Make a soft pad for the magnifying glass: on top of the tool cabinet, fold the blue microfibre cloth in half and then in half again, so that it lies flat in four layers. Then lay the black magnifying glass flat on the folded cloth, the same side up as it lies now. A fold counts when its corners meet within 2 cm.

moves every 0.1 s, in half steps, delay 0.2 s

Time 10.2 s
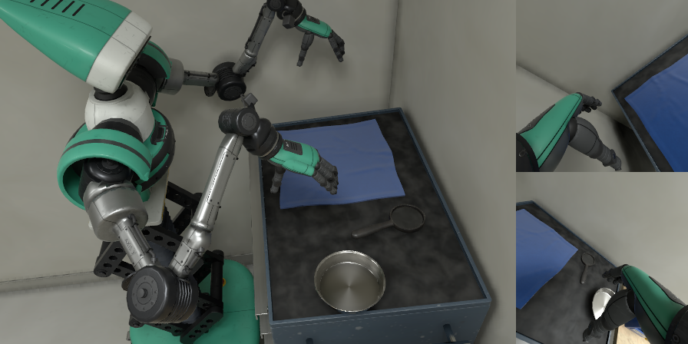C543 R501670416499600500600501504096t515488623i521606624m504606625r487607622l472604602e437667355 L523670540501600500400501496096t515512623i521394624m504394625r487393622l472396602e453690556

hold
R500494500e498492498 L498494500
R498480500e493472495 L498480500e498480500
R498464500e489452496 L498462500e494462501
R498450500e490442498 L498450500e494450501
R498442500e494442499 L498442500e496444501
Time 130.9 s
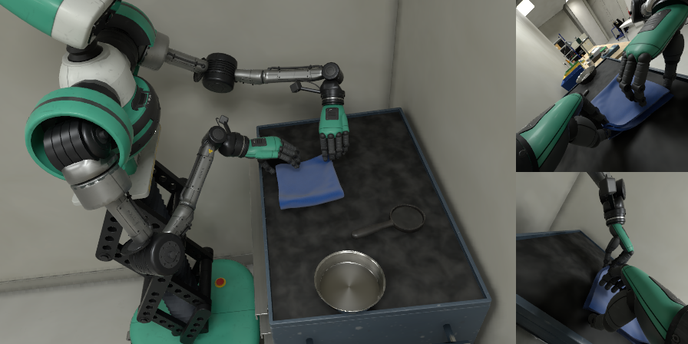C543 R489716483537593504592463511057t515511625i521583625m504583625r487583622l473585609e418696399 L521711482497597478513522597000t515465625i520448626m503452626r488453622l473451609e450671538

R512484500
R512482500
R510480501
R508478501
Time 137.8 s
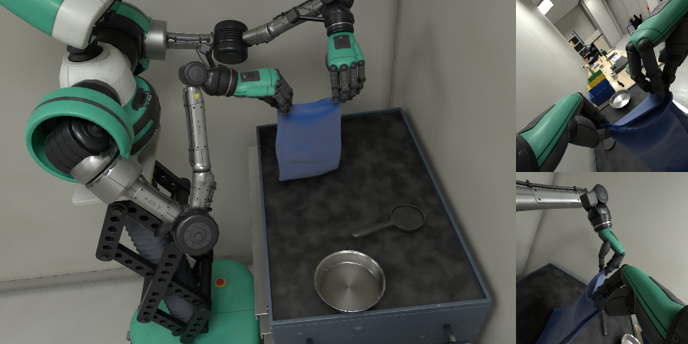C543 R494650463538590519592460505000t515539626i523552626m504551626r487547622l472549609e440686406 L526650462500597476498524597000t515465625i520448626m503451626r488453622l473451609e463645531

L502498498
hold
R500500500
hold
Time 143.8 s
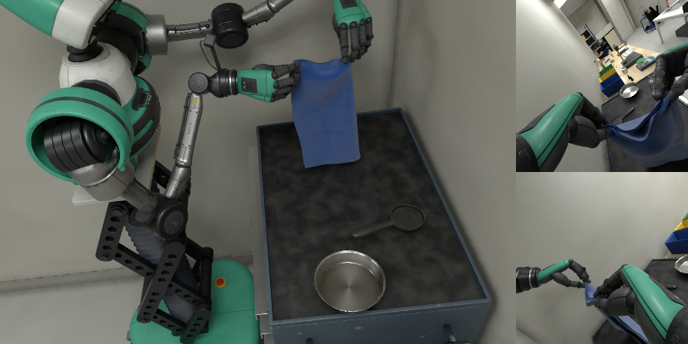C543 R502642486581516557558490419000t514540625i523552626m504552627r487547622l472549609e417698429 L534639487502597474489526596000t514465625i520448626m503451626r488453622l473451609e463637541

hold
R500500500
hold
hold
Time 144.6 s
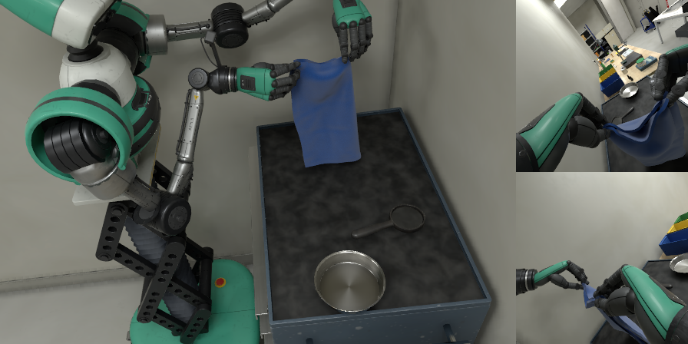C543 R502642487583516553555490417000t514540625i523552626m504552627r487547622l472549609e418697430 L534639487502597474489526596000t514465625i520448626m503451626r488453622l473451609e463637541

hold
hold
hold
hold
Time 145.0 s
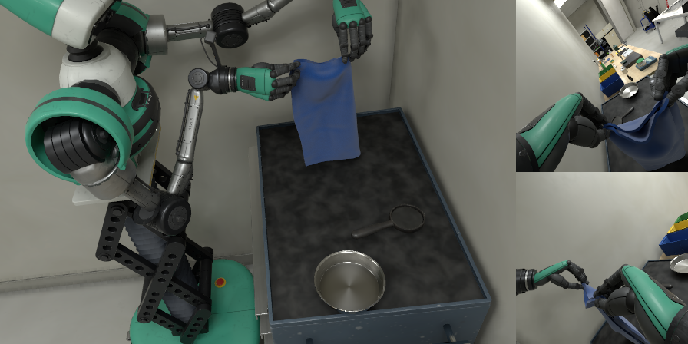C543 R502642487583516553555490417000t514540625i523552626m504552627r487547622l472549609e418697430 L534639487502597474489526596000t514465625i520448626m503451626r488453622l473451609e463637541

hold
hold
hold
hold
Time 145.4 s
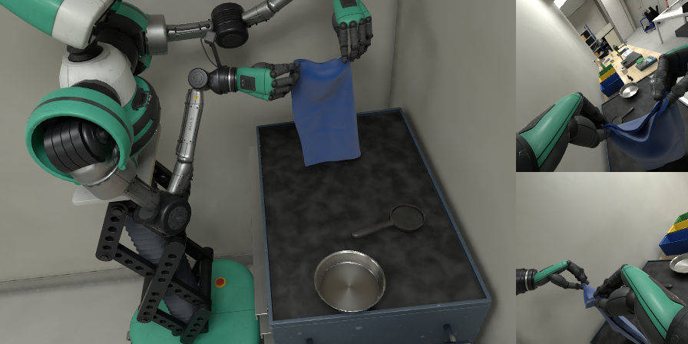C543 R502642487583516553555490417000t514540625i523552626m504552627r487547622l472549609e418697430 L534639487502597474489526596000t514465625i520448626m503451626r488453622l473451609e463637541

hold
R497502496500502500500e505500493 L503502495500496500500
R497506492500504500500e510500484 L507504491498494498500
R498510486500506500500e511500476 L510508484498492498500
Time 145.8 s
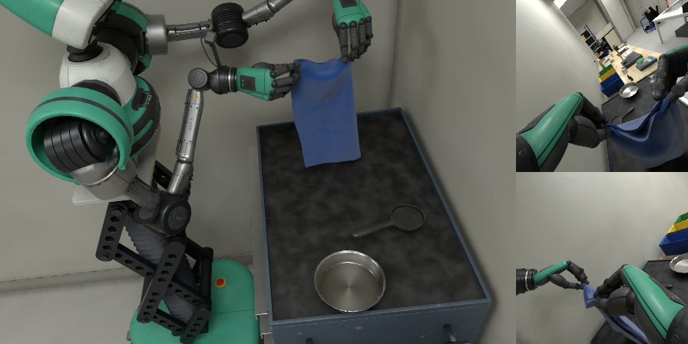C543 R502642487583516553555490417000t514540625i523552626m504552627r487547622l472549609e418697430 L534639487502597474489526596000t514465625i520448626m503451626r488453622l473451609e463637541

R499512480500506500500e510500470 L511510478498492500500
R498514472500506500500e515500461 L510514472500494500500
R499516468500506500500e519498453 L505516467500496500500
R501518467e520496446 L503518465
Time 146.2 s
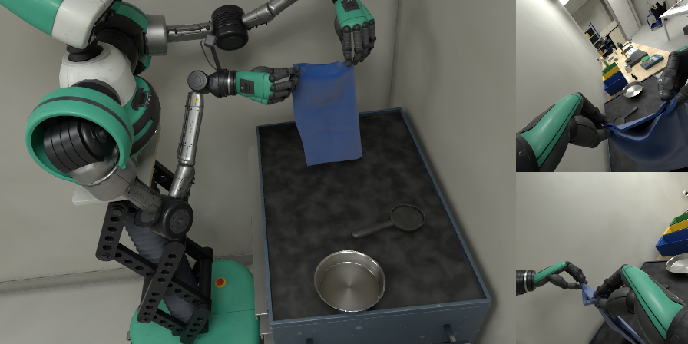C543 R502644484585516550552490415000t514540625i523552626m504552627r487547622l472549609e420697426 L536640484504596473485527595000t514465625i520448626m503451626r488453622l473451609e463639540

R501518467500502500500e518492445 L503520467
R499526468500502500500e512492442 L502526469
R500528470e499496450 L500528472
R501526478e489500465 L500526476
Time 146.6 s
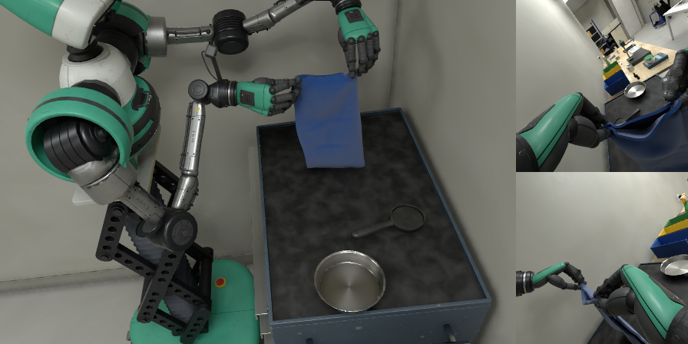C543 R502648477586516548550490414000t514540625i523552626m504552627r487547622l472549609e424696415 L537644477504596473483527595000t514465625i521448626m503451626r488453622l473451609e463640537

R500520484e489502477 L500518484
R501510490e494500487 L499510492
L500504498
hold
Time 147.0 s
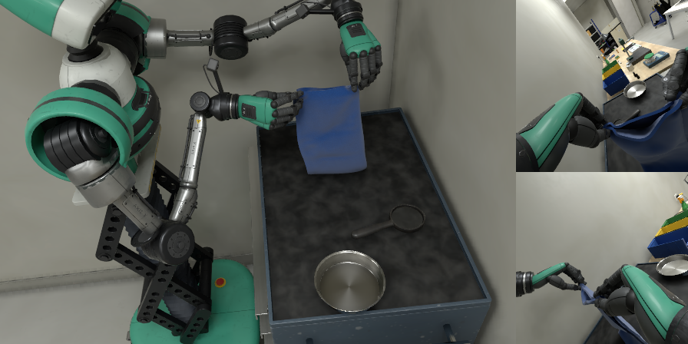C543 R502653472587516547549490413000t514540625i523552626m504552627r487547622l472549609e423696406 L537650472504596473483527595000t514465625i521448626m503451626r488453622l473451609e463643535

R498500502
hold
hold
hold
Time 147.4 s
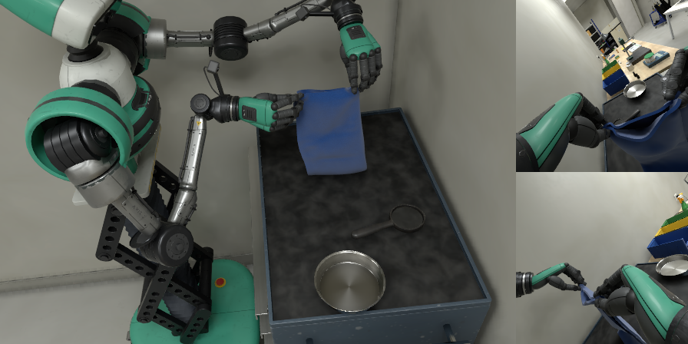C543 R503654472587516547549490413000t514540625i523552626m504552627r487547622l472549609e423696405 L537650472504596473483527595000t514465625i521448626m503451626r488453622l473451609e463643535

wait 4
R501510490498498502500 L500512488
R503520477497496505500 L500524476
R505532465495494507500 L502540459
R504540459495494507500 L501548449
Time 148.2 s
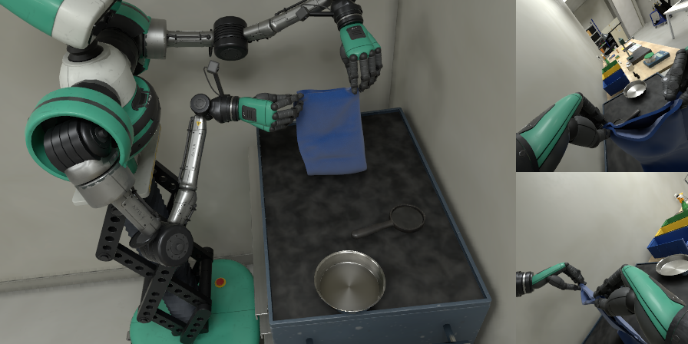C543 R503655471586517548549490414000t514540625i523552626m504552627r487547622l472549609e422696405 L537651471504596473483527595000t514465625i521448626m503451626r488453622l473451609e463644534

R505544455493492507500 L500554445500498498500
R503544453489488510500e476478423 L500552447500496498500
R501542453488484512500e480468416 L499550450500494500500
R501542455486482514500e480460416 L497550450500492500500
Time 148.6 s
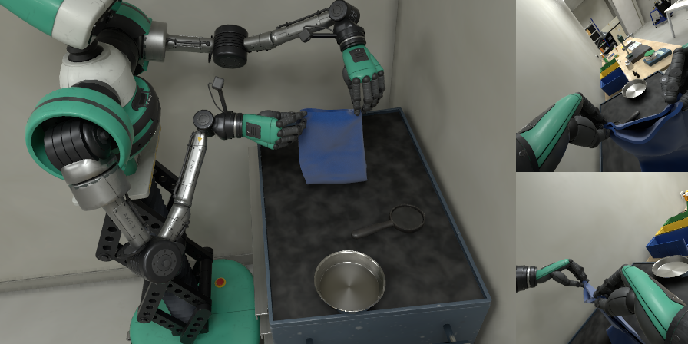C543 R504663463583523551554489417000t514540625i523552626m504552627r487547622l472549609e417695393 L538661461505596473483527595000t514465625i521448626m503451626r488453622l473451609e462648529

R501542455484482514500 L497550452500490498500
R502538457484482515500 L498546456500490498500
R501532464486484512500 L497540464500490500500e495514495
R500524474489488510500 L498528474e500502502
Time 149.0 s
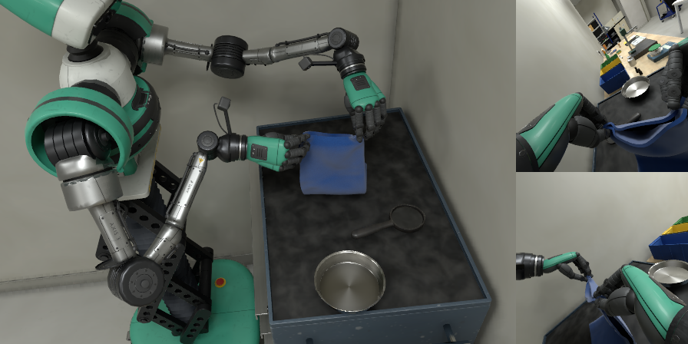C543 R504673454573536558565486425000t514540625i523552626m504552627r487547622l472549609e412687376 L538672451506596473478527594000t514465625i521448626m503451626r488453622l473451609e461652524

R498514486495492505500 L500514488500496500500e500500502
hold
L500498500
hold
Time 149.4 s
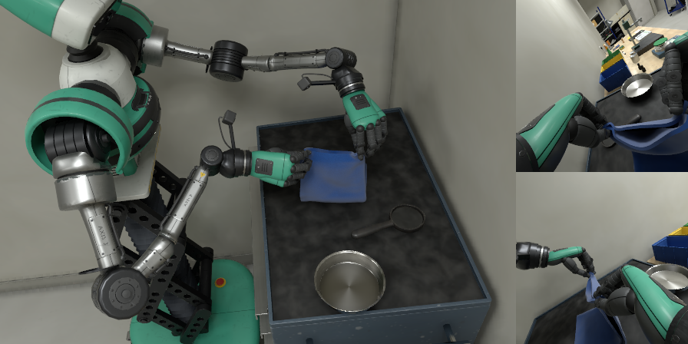C543 R504679448565545561573486433000t514540625i523551626m504552627r487547622l472549609e410680366 L537678445507596474473527592000t514465625i521448626m503451626r488453622l473451609e460654523

R500498500
hold
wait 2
R501506508494498503500 L501506506
R502512514487494506500 L502514512500502500500
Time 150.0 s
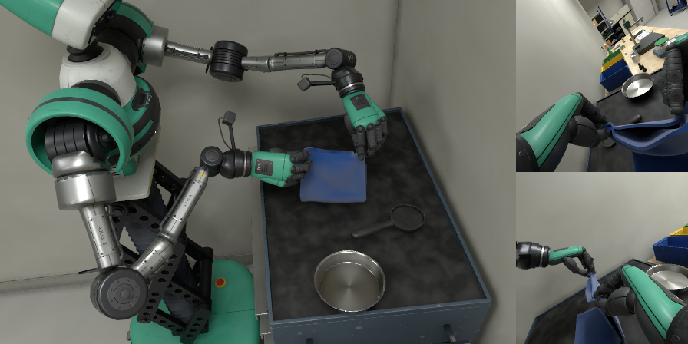C543 R504679448565545561573486433000t514540625i523551626m504552627r487547622l472549609e410679366 L537678445507596474473527592000t514465625i521448626m503451626r488453622l473451609e460654523

R505520521479492509500 L505522518500504500500
R508524527473490512500 L505526521
R509528531470488515500 L505530523500504500500
R507528531470488515500 L506532525500504500500
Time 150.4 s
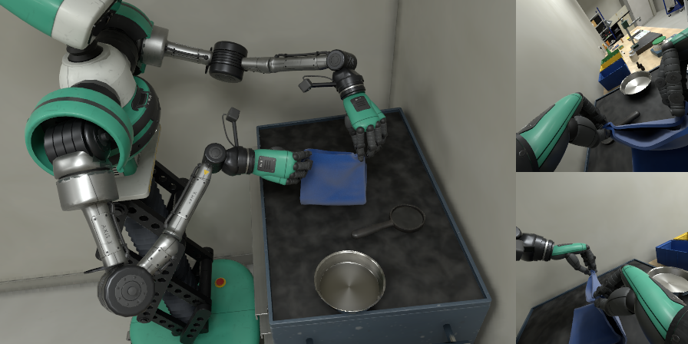C543 R504682452560555558577482438000t514540625i523551626m504552627r487547622l472549609e413680367 L538681447507596474474527593000t514465625i521448626m503451626r488453622l473451609e460655524

R507528531470488513500e542500524 L506532525500504500500
R507528531470488513500 L504530526500504500500
R507528531471488512500 L504528524
R507528531473488512500 L505530523500504500500
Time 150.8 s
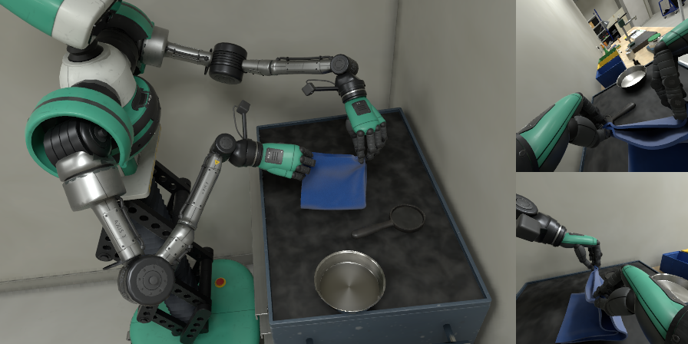C543 R505689458549572549583477450000t514540625i523551626m504552627r487547622l472549609e421681372 L539688453506596474477527593000t514465625i521448626m503451626r488453622l473451609e459657525

R506522525477490511500 L505524518
R503516520483492509500 L504516512
R499508510490496503500 L501508508
hold
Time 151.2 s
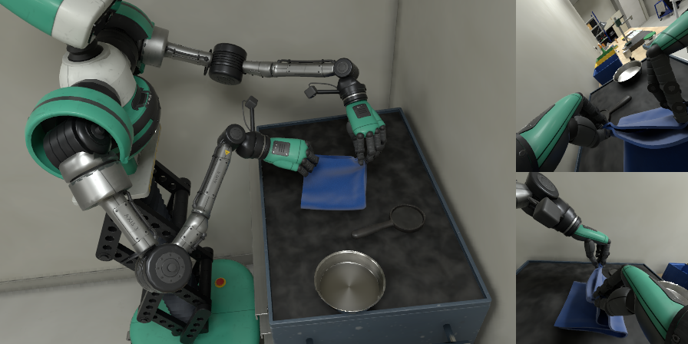C543 R507695463539584538589476461000t514540625i523551626m504552627r487547622l472549609e429682379 L540694457506596473479527594000t514465625i521448626m503451626r488453622l473451609e459657525

hold
R500500500
R500500500
hold
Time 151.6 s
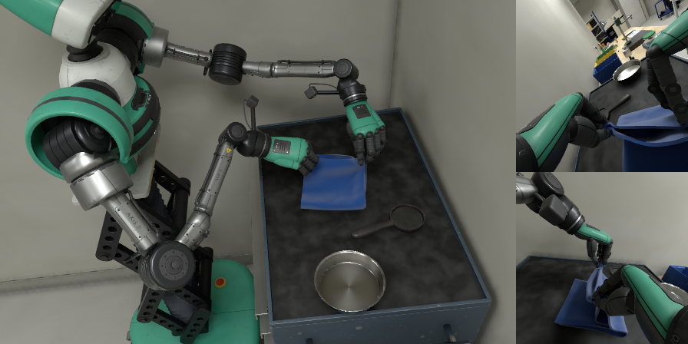C543 R507696464539585536589475463000t514540625i523551626m504552627r487547622l472549609e430682380 L540694458506596473479527594000t514465625i521448626m503451626r488453622l473451609e459658526

L500500500
R501498506496498503500 L501498504
R502496516492496503500 L501496510
R505494523488494502500 L504494516
R506494527486494502500 L505494521
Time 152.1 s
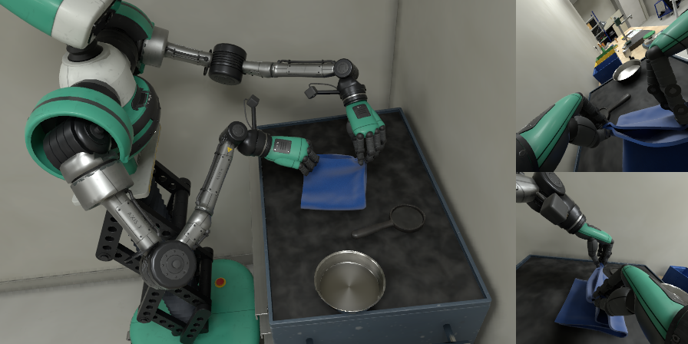C543 R507696465538586535590475464000t514540625i523551626m504552627r487547622l472549609e431682381 L540694458506596473479527594000t514465625i521448626m503451626r488453622l473451609e459658526

R506492527486494504500 L503494522
R504492526488494504500 L503496518
R502494516492496501500 L501496510
hold
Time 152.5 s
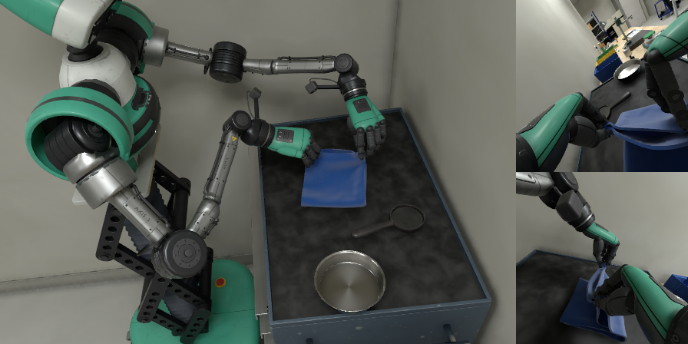C543 R508695470534589528592474470000t514540625i523551626m504552627r487547622l472549609e436682387 L541693462506596473479527594000t514465625i521448626m503451626r488453622l473451609e459658528

R498498500
hold
hold
L500500500
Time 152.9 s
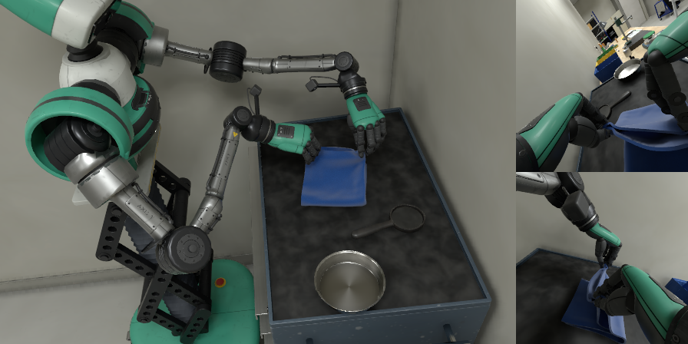C543 R508694471534590527592473472000t514540625i523551626m504552627r487547622l472549609e438682389 L541693463506596473479527594000t514465625i521448626m503451626r488453622l473451609e459657529

R501506506496500501500 L501506504500502500500
R504518514488496500500e514496512 L502518512
R505528523482494499500e519496521 L503528522500504500500
R507538531476492500500 L504538528500504500500
R505540534476494500500 L504540528500504500500
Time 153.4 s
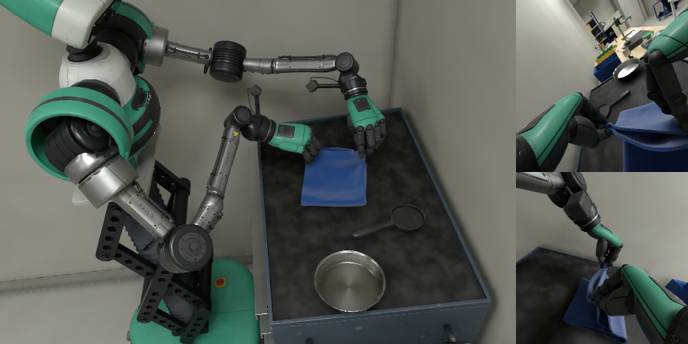C543 R508696473534591524593472474000t514540625i523551626m504552627r487547622l472549609e439682390 L541695464505596473480527594000t514465625i521448626m503451626r488453622l473451609e459657528

R504538528478494499500 L504538524
R503534520480496499500 L503532518500502500500
R502532516482496499500 L502530516
R502530516484496500500 L500528514
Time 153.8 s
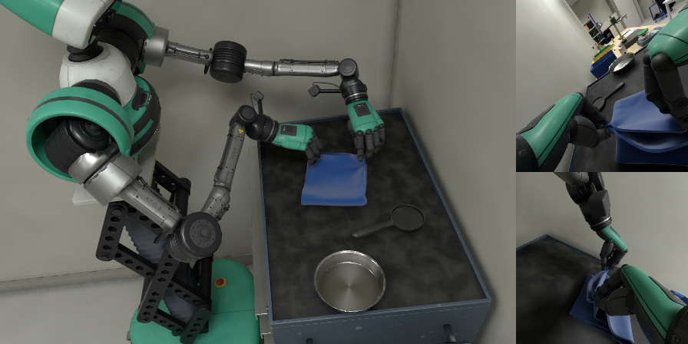C543 R510704478534594509593468484000t514540625i523551626m504552627r487547622l472549609e442682398 L542703470505596473482527595000t514465625i521448626m503451626r488453622l473451609e459657527

R502526514486498500500 L500524512
R501518510490498499500 L501518508
L501508504
hold
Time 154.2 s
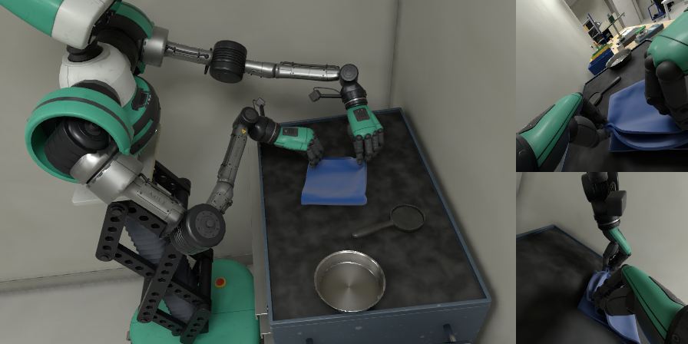C543 R510711481534594499594466490000t514540625i523551626m504552627r487547622l472549609e444683403 L543709473504596473483527595000t514465625i521448626m503451626r488453622l473451609e460656526

R498500498500500500500
hold
hold
hold
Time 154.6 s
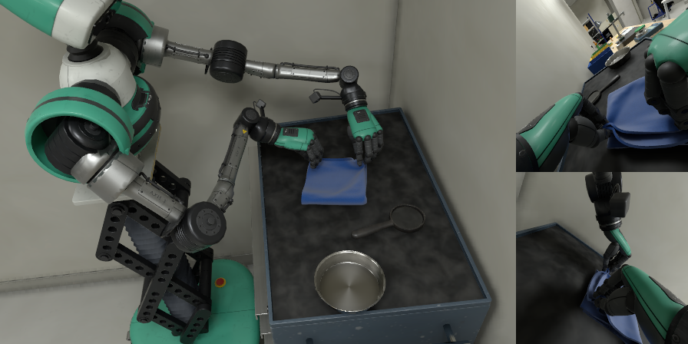C543 R510712482534594497594466491000t514540625i523551626m504552627r487547622l472549609e444683404 L543710473504596473483527595000t514465625i520448626m503451626r488453622l473451609e460655525

L502500502
hold
hold
hold
R499500504 L498500502
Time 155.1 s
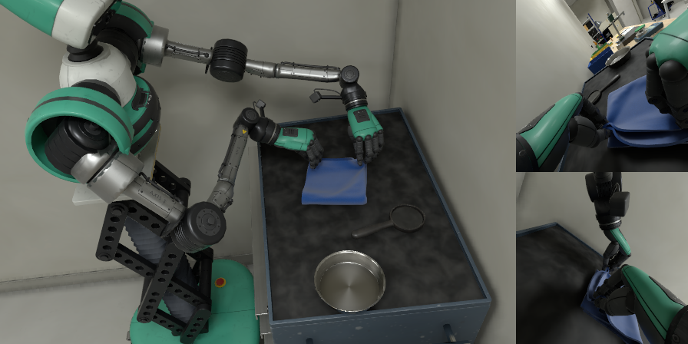C543 R510712482534594497594466491000t514540625i523551626m504552627r487547622l472549609e444683404 L543710473505596473483527595000t514465625i520448626m503451626r488453622l473451609e460654524

R497502507
R495502507 L499500504
R497502507 L499500504
R497500505
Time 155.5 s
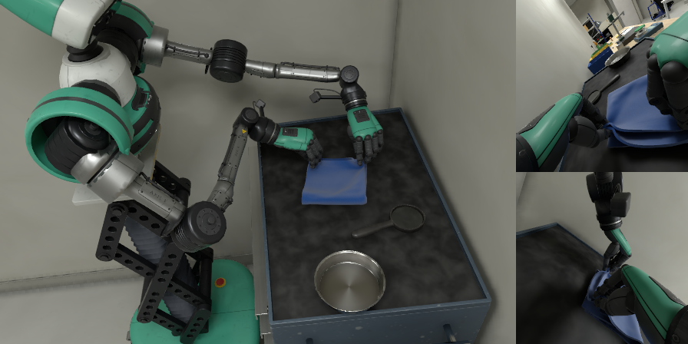C543 R510712482534594497594466491000t514540625i523551626m504552627r487547622l472549609e444683404 L543710474505596473483527595000t514465625i521448626m503451626r488453622l473451609e460655525

hold
hold
hold
hold
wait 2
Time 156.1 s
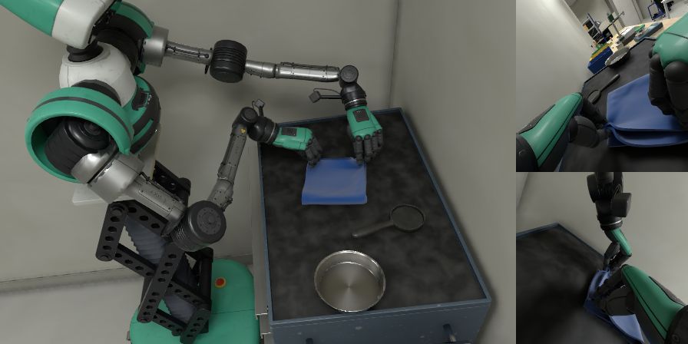C543 R509713483534594497594466491000t514540625i523551626m504552627r487547622l472549609e444683405 L543710474505596473483527595000t514465625i521448626m503451626r488453622l473451609e460655526

hold
Rt502512496i497494498m500499499r499505501l498504501 Lt502483495i500508497m501503498r499497500l499498501
R496500501t500487502i499517503m499521503r498523505l494521503 L498498502t501497498i501495500m500491500r499489501l497488502
R494498501t501458500i500543501m500545501r499549502l496541499 L499498504t501511499i500482500m500480500r499478502l499476501
R494498501t502448498i500551498m501546499r500550498l502548491 L501500508t501517499i500479499m500478500r500479500l501476499
R494498501t501462496i499538495r502532495l505531491 L501500508t500517500i500481499m501487499r501487499
R492500501m501514496r502514496l503514494 L501498506t500509500i500491499m500492499r501492499l501493499
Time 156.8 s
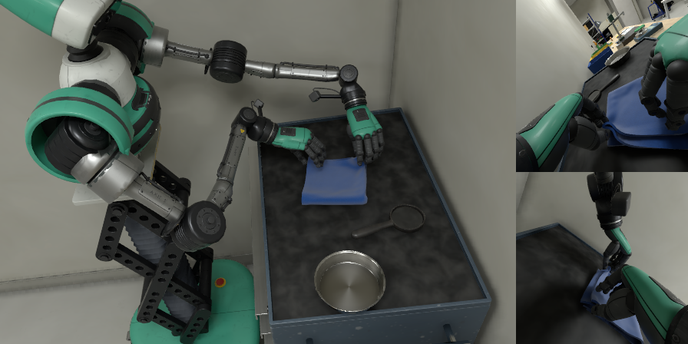C543 R509712483534594497594466491051t515515627i522578629m503584630r485584627l467581611e444683405 L543710475505596473483527595017t515469624i521437626m503437626r486437623l471433611e459656526

R492498501l502503499 L501498506t500503500i500498500r501494499
R494494501l501501500e506496499 L501494508m500497500
R494480501r500501500l501501499e510492501 L502480512r500498500
R494464501 L503466518
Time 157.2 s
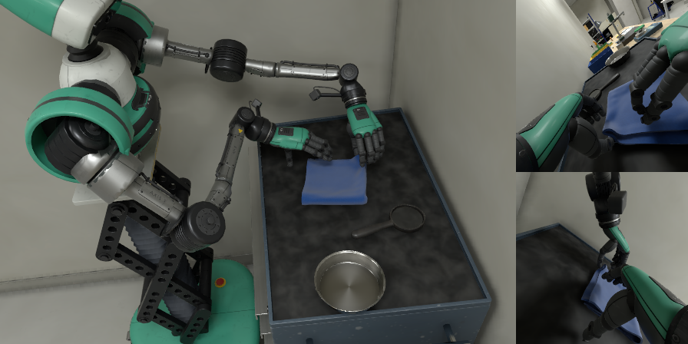C543 R507712483534594497594466491096t515488623i521603625m504605625r487606622l472603603e443683405 L543710476505596473483527595042t515482624i521425625m504425625r488425622l472422609e460655526

R497448496500498502500 L504450524
R504440487498492502500l500500501 L502444528
R520444469499482506500l500499501 L502446530498500498500
R537454450498474510500l500501500 L500452530496500499500
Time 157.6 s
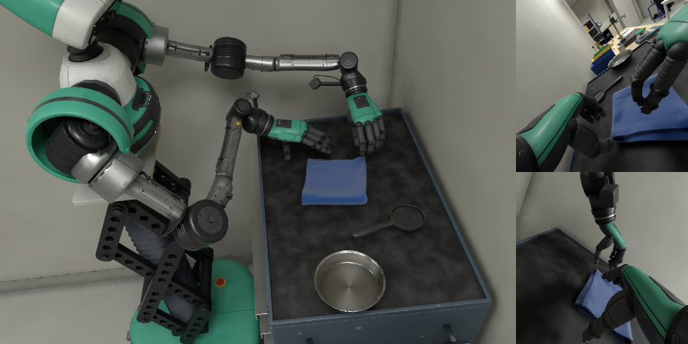C543 R507704483533594497594466492096t515488623i521603625m504606625r487607622l472604602e445682404 L544702480505596473483527595042t515482624i521425625m504425625r488424622l472422609e459656531

R548460438498468510500l500501499e507458422 L500456530494500501500
R549460436499464510500e504452419 L500460530
R551460434499464510500 L501460532496500501500e500486528
R549462434500464512500 L501458532494500499500
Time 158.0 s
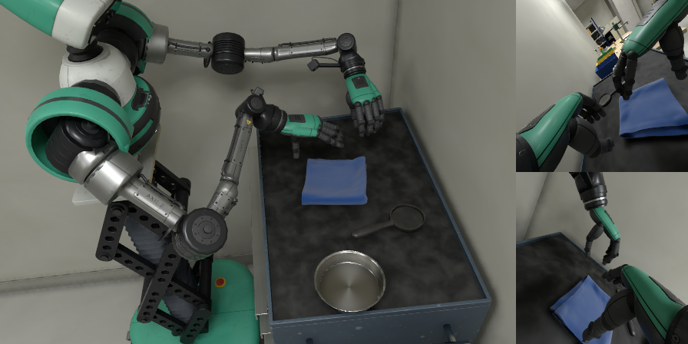C543 R514695473528596501595473512096t515488623i521603625m504606625r487607622l472603603e447675393 L544692487505595471483530594042t515482624i521425625m504425625r488424622l472422609e459656537

R551462436498464512500 L501456532
R553464438498464510500 L498460531496500499500
R558470439498466510500 L500462526496500499500
R562476442497466508500 L501462522496500501500
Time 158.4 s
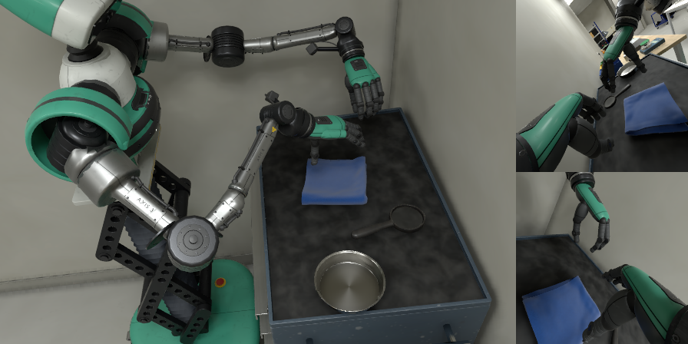C543 R525687460518598506591481537096t515488623i521604625m504606625r487607622l473601604e448665379 L544683493506594468483533593042t515482624i521425625m504425625r488424622l472422609e459653542

R565482446495464509500 L501462518496500501500
R567484446493464507500 L501462518496500501500
R565484450493464507500 L501464518496500501500
R565484450493464507500 L501464518496500499500
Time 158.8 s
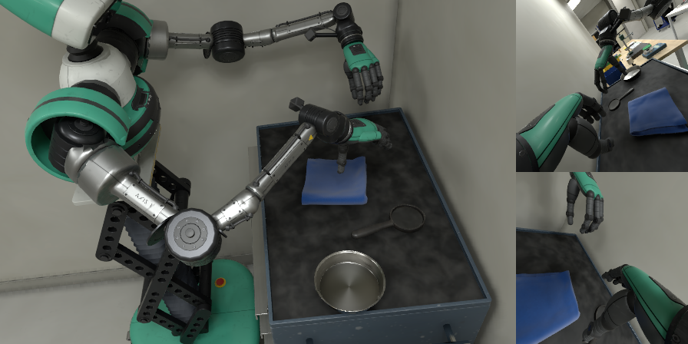C543 R538683447510599506579489560096t515488623i521604625m504606625r487607622l473601604e451657377 L544675498507593465483536592042t515482624i521425625m504425625r488424622l472422609e459651545

R564486452493464507500 L501464518496500499500
R562486452493466507500 L500466516496500499500
R553490460495472505500 L500470514496500501500
R542492468494478503500 L499476510496500501500
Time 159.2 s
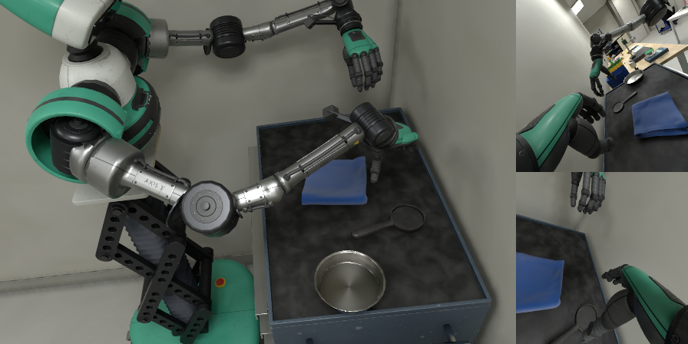C543 R552679437503600503561496579096t515488623i521604625m504606625r487607622l473601604e459649386 L544667501507592462483538591042t515482624i521425625m504425625r488424622l472422609e459648547

R525496478496486503500 L499484508
R508498489496494501500 L499492504
R501500494
hold
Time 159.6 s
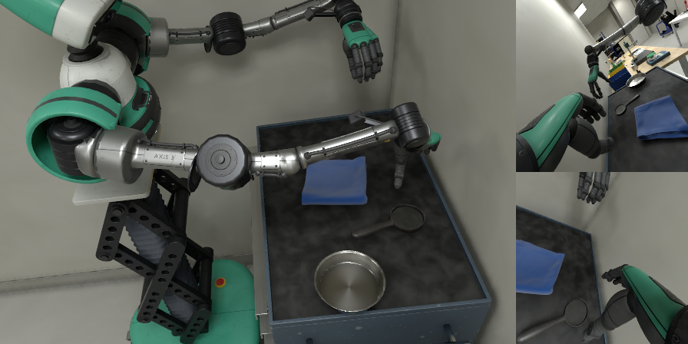C543 R559678431499600501549500587096t515488623i521604625m504606625r487607622l473601604e468637402 L545663504507591460483540590042t515482624i521425625m504425625r488424622l472422609e460646548

R500500498500500500500
hold
hold
hold
